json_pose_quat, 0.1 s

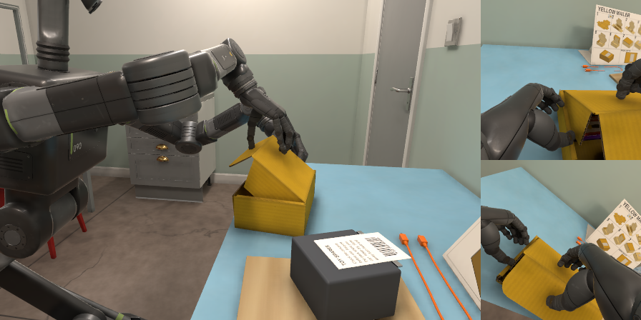R 541 18 158, -4 1 -100, 98 -18 -4, 61, tips 15 9 125, 21 81 126, 4 88 125, -12 90 122, -26 87 110. L 593 113 87, -11 -70 -71, -99 10 5, 48, tips 18 -16 125, 21 -79 125, 4 -79 125, -13 -80 122, -28 -82 110. Base. Camera 508 -766 356, -4 96 -29, 100 4 0
{"right": {"position": [0.541, 0.018, 0.158], "rotation": [0.017, -0.769, -0.639, 0.012], "gripper": 0.061, "thumb": [0.015, 0.009, 0.125], "index": [0.021, 0.081, 0.126], "middle": [0.004, 0.088, 0.125], "ring": [-0.012, 0.090, 0.122], "little": [-0.026, 0.087, 0.110]}, "left": {"position": [0.593, 0.113, 0.087], "rotation": [0.300, 0.626, -0.679, 0.239], "gripper": 0.048, "thumb": [0.018, -0.016, 0.125], "index": [0.021, -0.079, 0.125], "middle": [0.004, -0.079, 0.125], "ring": [-0.013, -0.080, 0.122], "little": [-0.028, -0.082, 0.110]}, "base": [0.000, 0.000, 0.000]}

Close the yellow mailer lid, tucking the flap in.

{"right": {"position": [0.545, 0.016, 0.153], "rotation": [-0.004, -0.769, -0.639, -0.004], "gripper": 0.037, "thumb": [0.016, 0.020, 0.123], "index": [0.021, 0.081, 0.125], "middle": [0.004, 0.085, 0.125], "ring": [-0.013, 0.089, 0.122], "little": [-0.027, 0.090, 0.108]}, "left": {"position": [0.592, 0.112, 0.079], "rotation": [0.297, 0.627, -0.680, 0.236], "gripper": 0.051, "thumb": [0.005, -0.013, 0.124], "middle": [0.004, -0.080, 0.125], "little": [-0.028, -0.082, 0.109]}}
